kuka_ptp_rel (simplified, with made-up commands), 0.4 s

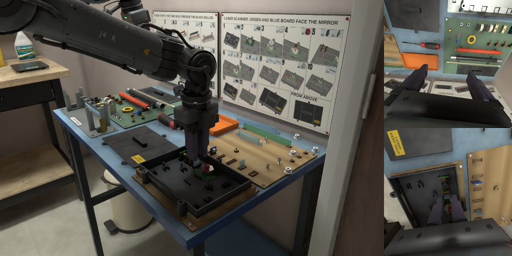R joints -29 -3 -5 100 14 -70 80, 230 -210 47, 0 1 -100, 100 0 0, 20. L joints -22 -1 -4 125 -34 -93 31, 323 170 235, 19 -2 -98, 12 99 0, 94. Torso joints 727. Base. Camera -147 -679 385, 56 72 -41, 78 -62 -3

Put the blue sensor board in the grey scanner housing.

R: PTP_REL {A1 6.45, A2 1.29, A3 -3.93, A4 -1.95, A5 3.82, A6 -4.48, A7 1.17}
